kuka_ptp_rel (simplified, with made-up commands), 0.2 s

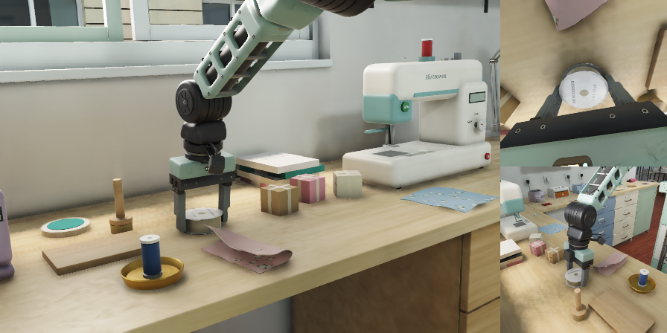R joints 6 78 14 49 -18 46 9, 928 -125 17, 14 0 -99, 1 100 0, 77. Torso joints 793. Camera 124 300 293, 82 -54 -19, -56 -83 -4

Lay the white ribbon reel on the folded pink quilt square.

PTP_REL {A1 0.05, A2 -0.43, A3 -0.01, A4 0.46, A5 0.02, A6 -0.03, A7 0.04}
GRIP(73.0)
